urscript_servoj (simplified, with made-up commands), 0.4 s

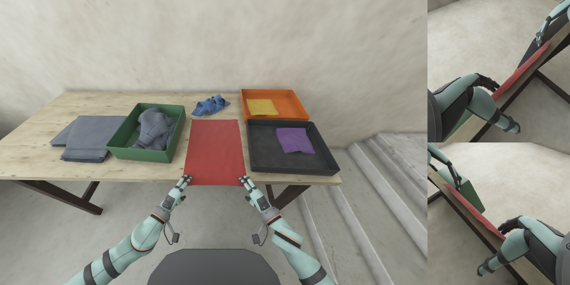R joints -14 22 -24 119 -13 -1 24, 389 -122 777, 69 34 -64, 58 28 77, 78, tips 13 -6 105, 18 84 105, 4 84 105. L joints -3 38 -41 119 -71 -25 104, 392 108 777, 69 -34 -64, -58 29 -77, 78, tips 13 7 104, 18 -84 105, 3 -84 105. Torso joints 207. Base. Head 0 40. Camera 162 0 1327, 65 0 -76, 0 -100 0
right: servoj([-0.2522, 0.3842, -0.4112, 2.0820, -0.2265, -0.0205, 0.4136])
right: rq_move(9)
right: set_thumb([0.013, -0.006, 0.105])
right: set_index([0.018, 0.084, 0.105])
right: set_middle([0.004, 0.084, 0.105])
left: servoj([-0.0456, 0.6604, -0.7105, 2.0856, -1.2419, -0.4449, 1.8188])
left: rq_move(8)
left: set_thumb([0.013, 0.007, 0.104])
left: set_index([0.018, -0.084, 0.105])
left: set_middle([0.003, -0.084, 0.105])
set_torso([0.207])
set_base([0.000, 0.000, 0.0000])
set_head([-0.0002, 0.6988])

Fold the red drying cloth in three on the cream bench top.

right: servoj([-0.2444, 0.3978, -0.4144, 2.1191, -0.2063, -0.0674, 0.4290])
right: rq_move(8)
left: servoj([-0.0349, 0.6768, -0.7097, 2.1220, -1.1436, -0.4609, 1.7421])
left: rq_move(7)
left: set_thumb([0.013, 0.006, 0.104])
left: set_index([0.018, -0.084, 0.106])
left: set_middle([0.003, -0.085, 0.105])
